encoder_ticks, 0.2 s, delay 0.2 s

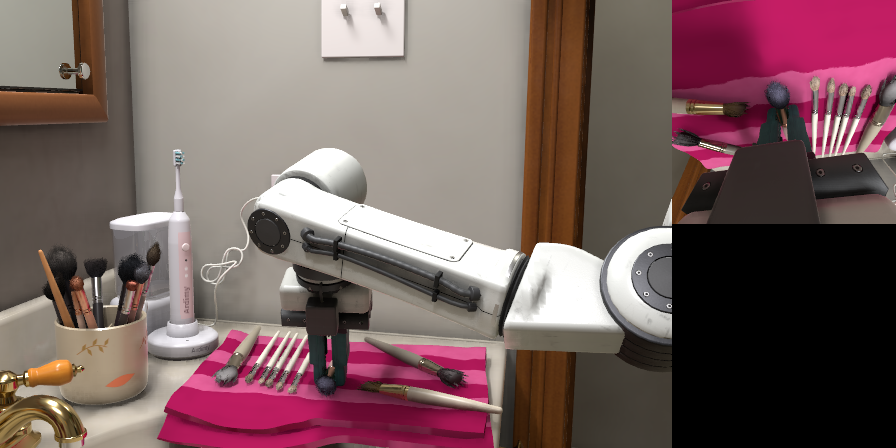R joints -97 40 61 84 -52 -98 -111, 676 361 25, 24 -18 -95, 62 78 0, 13. Torso joints 443. Camera -27 770 322, 85 -50 -15, -51 -86 0
946,2507,2738,3004,1455,936,784,13,443

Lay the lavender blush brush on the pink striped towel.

946,2506,2738,3004,1454,937,785,28,443
